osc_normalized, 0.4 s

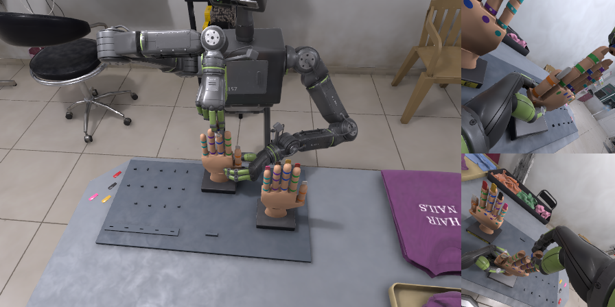R 408 -78 294, 8 -2 -100, 99 -8 8, 9, tips 15 34 123, 23 56 124, 6 61 126, -10 43 56, -22 42 51. L 410 -58 103, -9 -99 -15, -100 9 -1, 22, tips 15 -29 124, 23 -66 126, 7 -66 125, -11 -43 56, -22 -41 51. Base. Camera 1028 -11 871, -66 -4 -75, -2 100 -4

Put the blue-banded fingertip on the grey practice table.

[0.051, -0.022, 0.009, 0.000, 0.002, -0.013, 1.00, -0.001, 0.011, 0.000, 0.000, 0.000, 0.000, 0.003, -0.007, 0.000, 0.000, 0.000, 0.000, 0.000, 0.000, 0.000, 0.000, 0.000, 0.000, 0.000, 0.000, 0.000, 0.86, 0.000, 0.000, 0.000, 0.000, 0.000, 0.000, 0.000, 0.000, 0.000, 0.000, 0.000, 0.000, 0.000, 0.000, 0.000, 0.000, 0.000, 0.000]
